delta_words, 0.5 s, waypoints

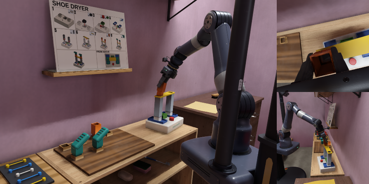R 148 226 1330, -44 88 16, 56 13 82, 36. Base. Camera 1227, 1 20 98, 100 -5 0

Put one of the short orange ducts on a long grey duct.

R left 14 down 13 near 2 tipaway 2 tipright 10 close 36
